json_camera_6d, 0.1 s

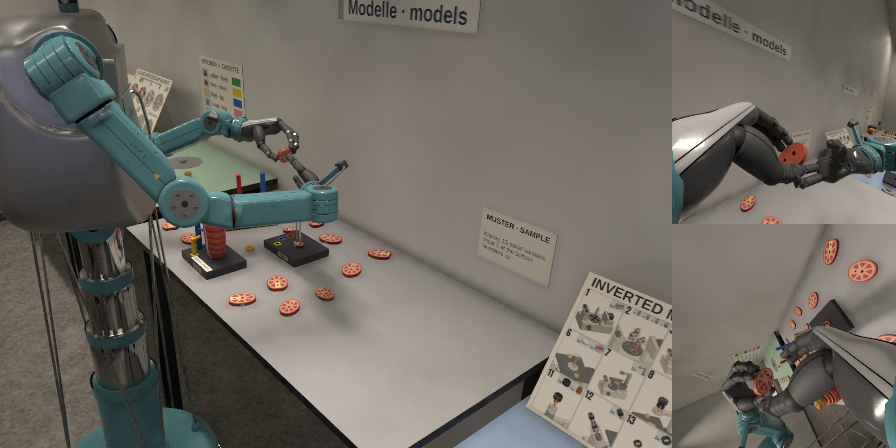R -97 -135 1373, -54 -68 50, 23 45 86, 71, tips 15 4 125, 22 89 126, 4 90 125. L -127 -181 1411, 51 74 -44, -85 52 -10, 31, tips 14 -19 124, 21 -65 126, 4 -66 126. Base. Camera 750, 0 -91 -41
{"right": {"position": [-0.097, -0.135, 1.373], "rotation": [0.810, -0.579, 0.091, 0.226, 0.453, 0.862], "gripper": 0.071, "thumb": [0.015, 0.004, 0.125], "index": [0.022, 0.089, 0.126], "middle": [0.004, 0.090, 0.125]}, "left": {"position": [-0.127, -0.181, 1.411], "rotation": [-0.155, -0.422, -0.893, -0.848, 0.520, -0.098], "gripper": 0.031, "thumb": [0.014, -0.019, 0.124], "index": [0.021, -0.065, 0.126], "middle": [0.004, -0.066, 0.126]}, "base": [0.000, 0.000, 0.000]}

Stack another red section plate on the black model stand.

{"right": {"position": [-0.102, -0.138, 1.385], "rotation": [0.851, -0.520, 0.074, 0.185, 0.429, 0.884], "gripper": 0.071, "thumb": [0.015, 0.004, 0.125], "index": [0.022, 0.090, 0.126], "middle": [0.004, 0.090, 0.125]}, "left": {"position": [-0.127, -0.181, 1.411], "rotation": [-0.156, -0.421, -0.894, -0.848, 0.520, -0.097], "gripper": 0.016, "thumb": [0.015, -0.029, 0.123], "index": [0.021, -0.060, 0.124], "middle": [0.004, -0.062, 0.124]}, "base": [0.000, 0.000, 0.000]}
